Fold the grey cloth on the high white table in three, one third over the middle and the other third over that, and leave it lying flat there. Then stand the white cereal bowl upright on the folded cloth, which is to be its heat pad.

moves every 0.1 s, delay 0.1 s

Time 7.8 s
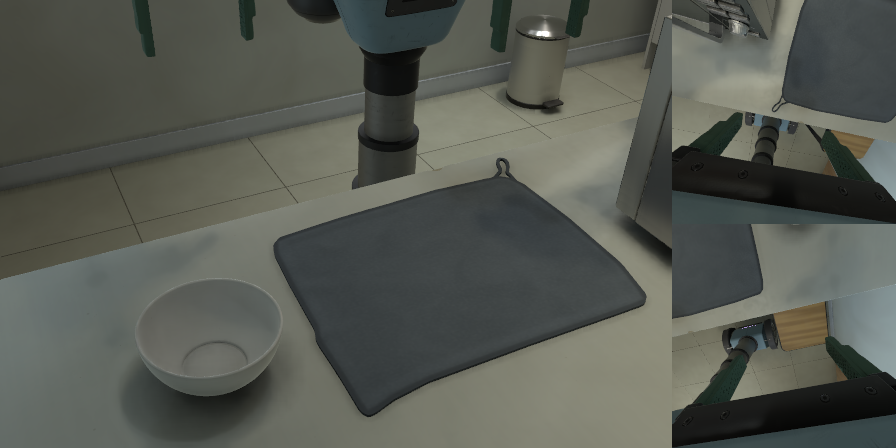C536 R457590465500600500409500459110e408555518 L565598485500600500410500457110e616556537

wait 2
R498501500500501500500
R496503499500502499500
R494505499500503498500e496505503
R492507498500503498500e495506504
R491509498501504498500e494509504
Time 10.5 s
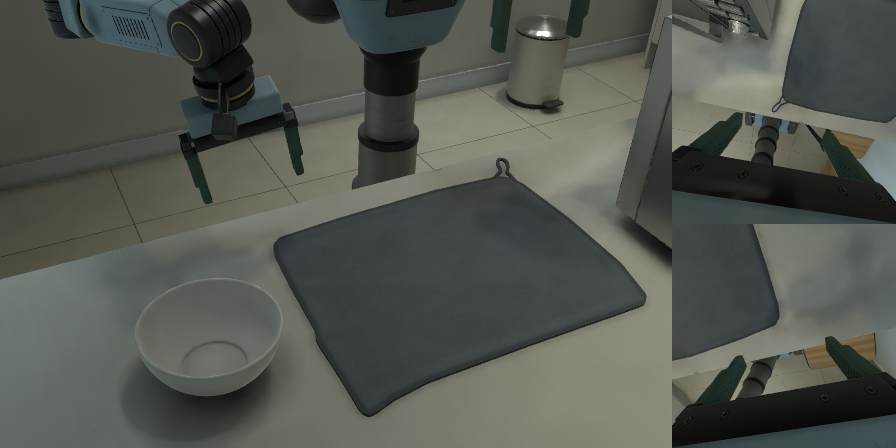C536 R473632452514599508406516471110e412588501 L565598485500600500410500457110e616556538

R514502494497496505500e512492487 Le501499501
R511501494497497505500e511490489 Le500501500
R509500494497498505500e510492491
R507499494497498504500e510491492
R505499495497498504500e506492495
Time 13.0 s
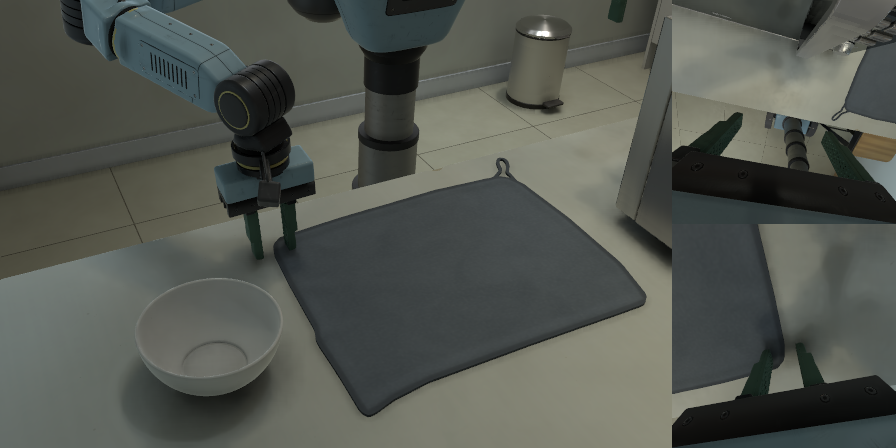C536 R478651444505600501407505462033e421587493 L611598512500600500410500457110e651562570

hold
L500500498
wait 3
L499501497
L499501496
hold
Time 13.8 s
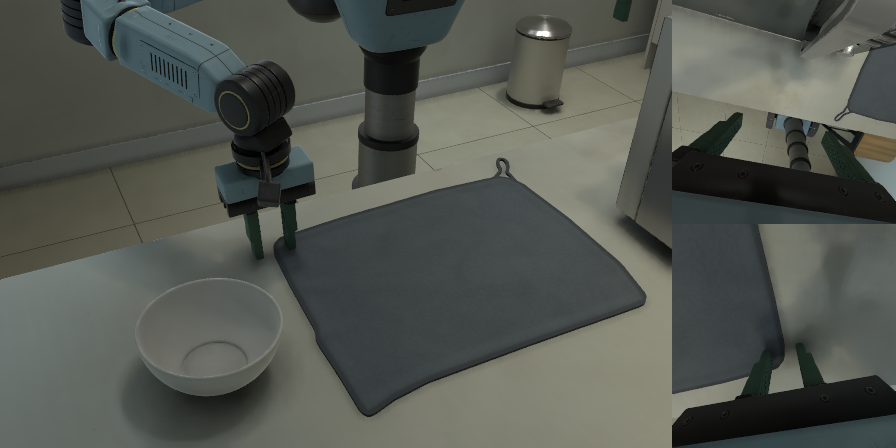C536 R478651444505600501407505462033e421587493 L612598512500600500410500457110e652562571

L499500497
hold
hold
R502512501502500498492
R504513502502501498483
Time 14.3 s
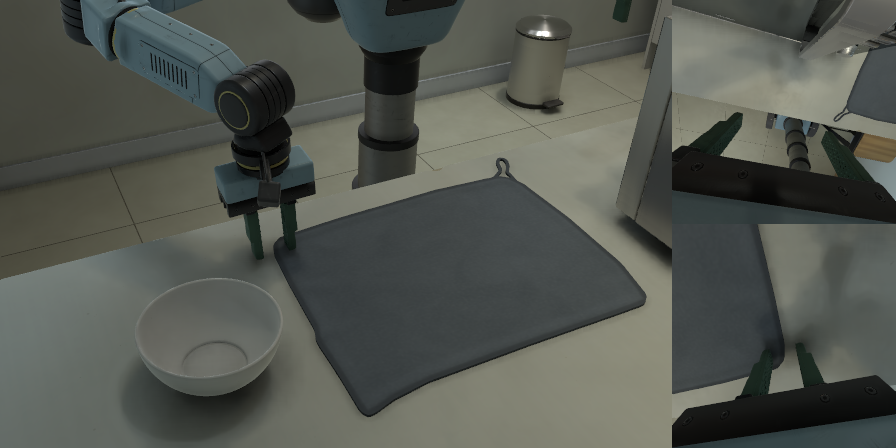C536 R478651444505600501407505462033e421587493 L612598511500600500410500457110e651562570

R506514503
R509514504502500498490
R508514504
R504514503502500500495
R503514504 L499500498
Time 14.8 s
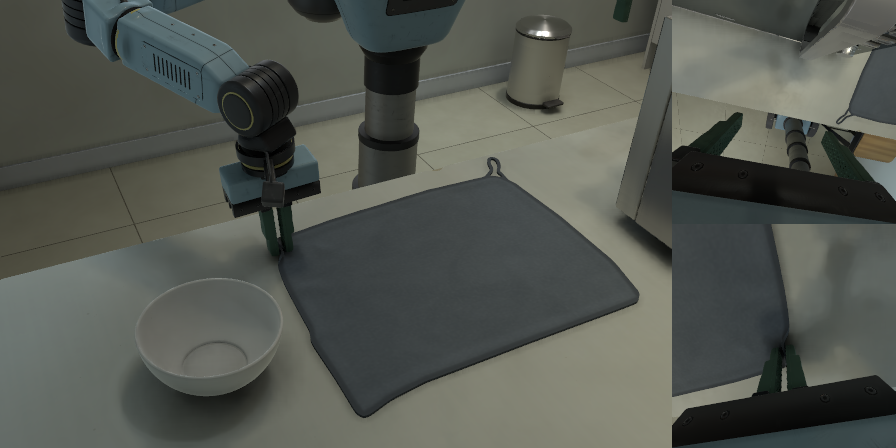C536 R480651444507600502407508464008e421587492 L612598511500600500410500457110e651562570

R503514503
R502514503
hold
hold
hold
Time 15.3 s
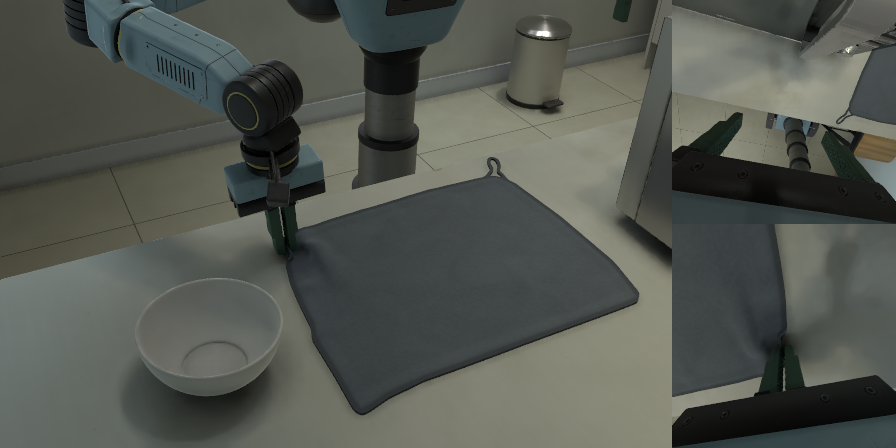C536 R482651445508600503407508464005e422587492 L612598511500600500410500457110e651562571

hold
R501507503501499501500
R503500504
R505491503
R507481502
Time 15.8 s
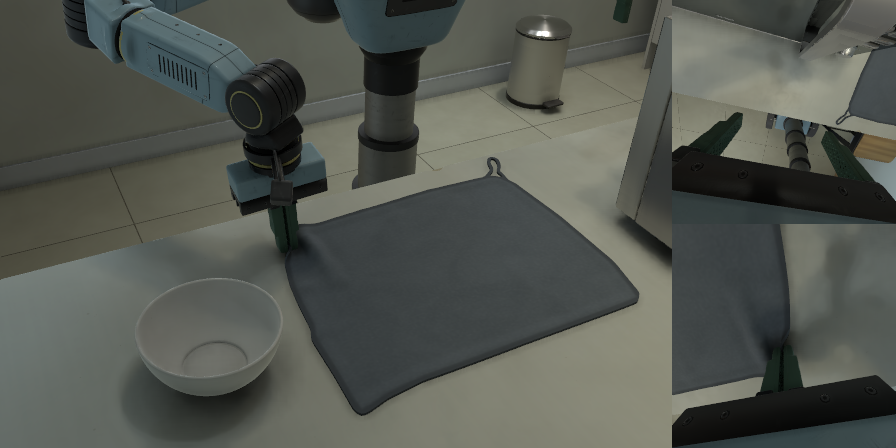C536 R482651446507600504407508463003e422587492 L612598511500600500410500457110e651562571

R509477503500499501500e504490498
R510477503e506488496
R511479502500499501500e507492495
R513480503500499501500
R514481504499499501500
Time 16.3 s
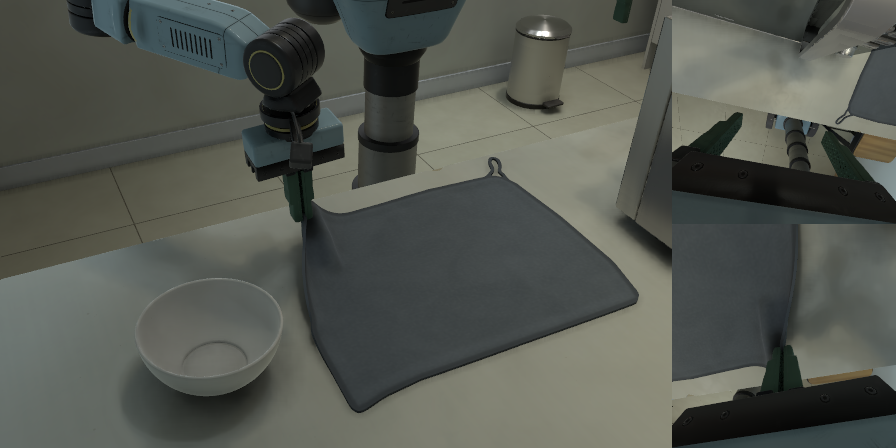C536 R488639447506600503408507461003e424583490 L612598511500600500410500457110e651563571

R515482505
R517484505500499500500
R518486505500498501500
R519487505
R520489507500499501500
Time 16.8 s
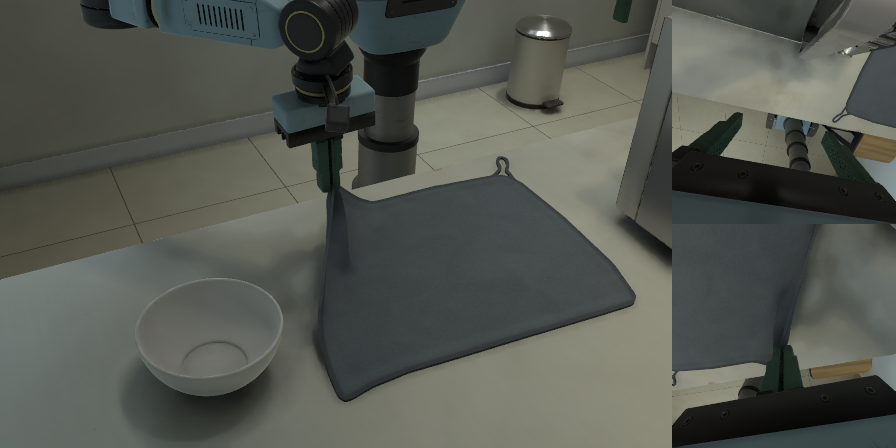C536 R497630450504600502409505459003e430580486 L612598511500600500410500457110e651563571

R521493509500499501500
R520497510500498501500
R519501512
R518505514500499500500
R517509515499499500500
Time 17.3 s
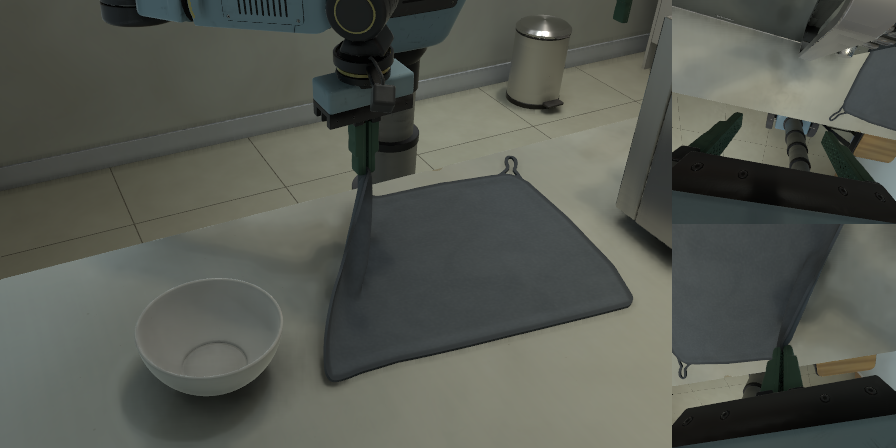C536 R508628455502600502410503457003e437578482 L612598511500600500410500457110e651563571

R516511515e511500495
R515512515500499501500e511500495
R514513514500498501500e511502495
R513515514e509503496
R512515513
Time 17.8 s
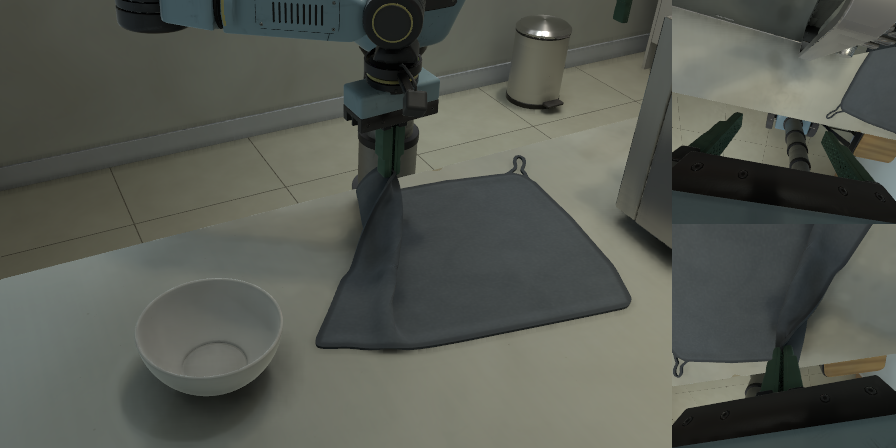C536 R516634463501600501411501455003e443578480 L612598511500600500410500457110e651562571

R512516513500499500500
R512517513500499501500
R511517511
R510517510
R508517509
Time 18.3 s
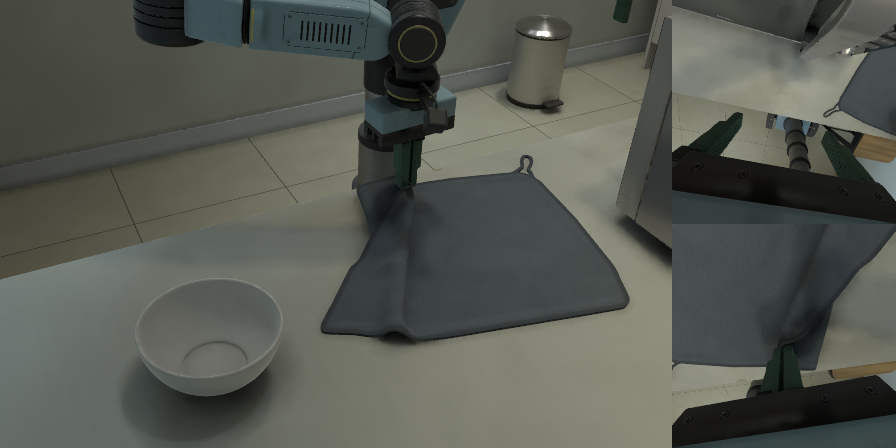C536 R523643469500600501411500454003e448581477 L612598511500600500410500457110e651562571

R507517507500499500500
R506516506
R505513505
R503508503
hold
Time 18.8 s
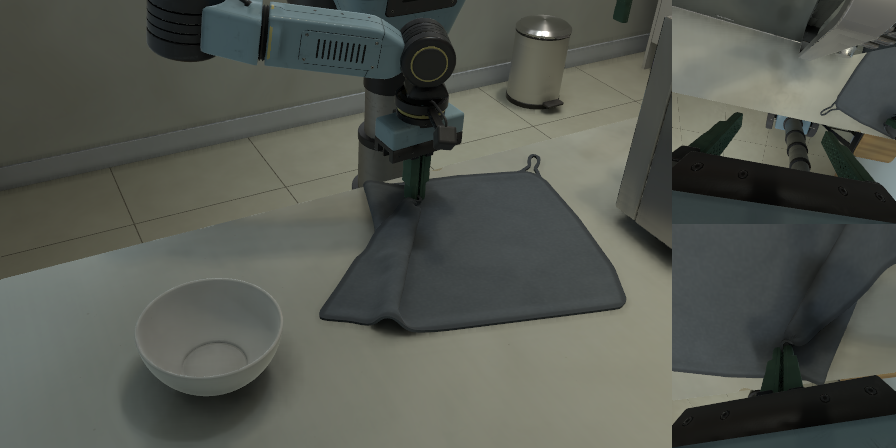C536 R526650473500600501412500453003e452585476 L612598511500600500410500457110e651562571

hold
hold
R501505502500500501531
R503504503
R504504503
R503501501
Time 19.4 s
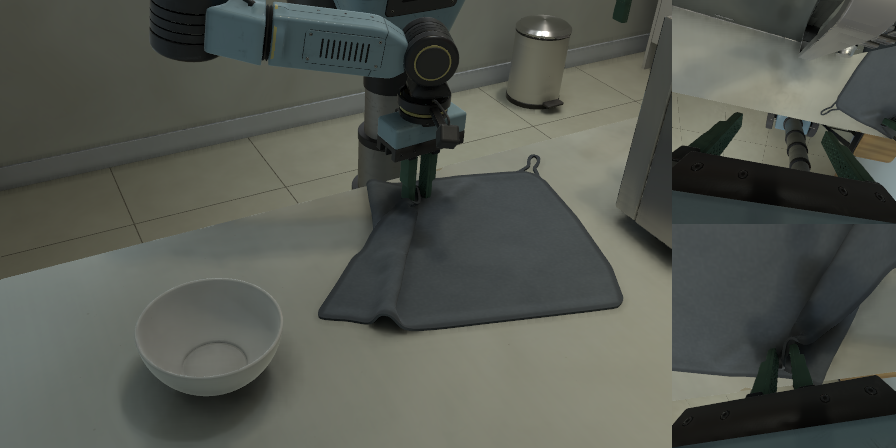C536 R527650473499600500412500453025e454585476 L612598511500600500410500457110e651562571

R500491498
R498479493
R494468484500501499500
R490466476500503499500
R485477465498508500500
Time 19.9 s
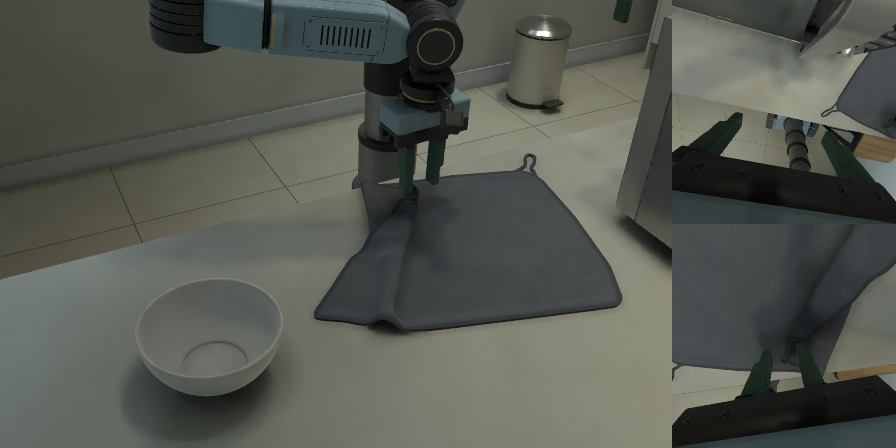C536 R527642470500600500411500454034e453582476 L612598511500600500410500457110e651562571

R481490456497512500500e489493504
R480498452496513500500
R479501452496513500500
R479502453496513500500
R479501453496513500500
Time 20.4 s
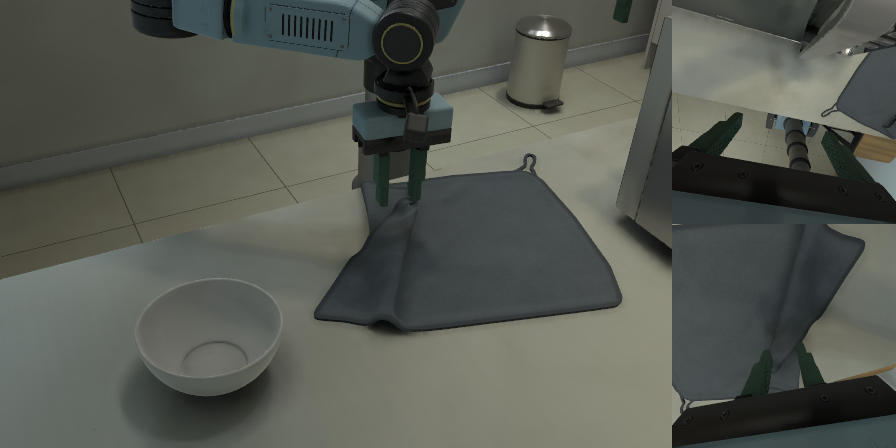C536 R516636448500600496404499473034e447579478 L612598511500600500410500457110e651562571

R479501452496513500500
R480501453496512499500
R480502452496512499500
R480502453496513500500
R481501457496512500500
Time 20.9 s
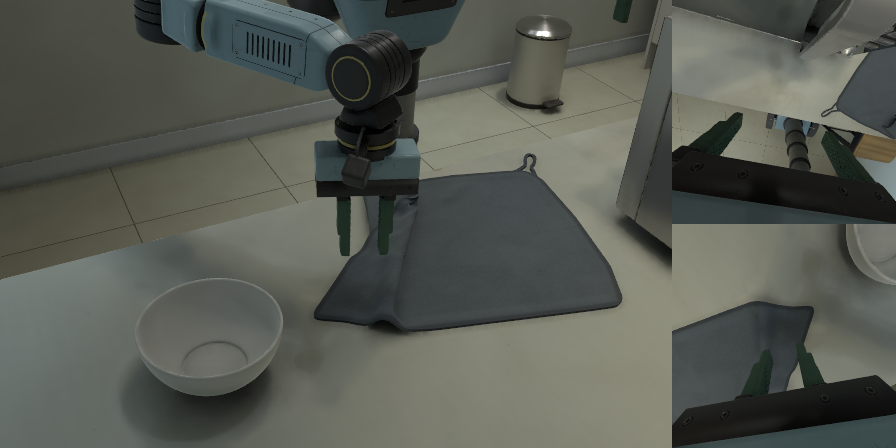C536 R505637422499599490400499497034e449581477 L612598511500600500410500457110e651562571

R484501463497510500500
R488501473497507500500
R493501482498505500500
R497500491
hold
